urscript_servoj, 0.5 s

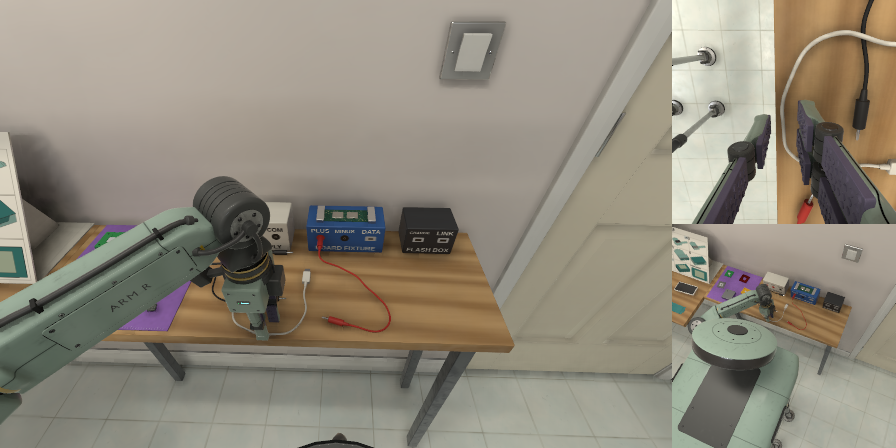R joints -90 93 75 136 -103 -98 45, 526 124 38, 0 0 -100, 100 -3 0, 23. Torso joints 578. Base. Head 0 41. Camera 240 0 516, 75 0 -66, 0 -100 0
servoj([-1.5795, 1.6294, 1.3125, 2.3693, -1.8004, -1.7075, 0.7900])
rq_move(207)
set_torso([0.578])
set_base([0.000, 0.000, 0.0000])
set_head([-0.0002, 0.7210])

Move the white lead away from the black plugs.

servoj([-1.5836, 1.6142, 1.3384, 2.3765, -1.7718, -1.6992, 0.7924])
set_base([0.000, 0.000, 0.0001])
set_head([-0.0018, 0.7208])
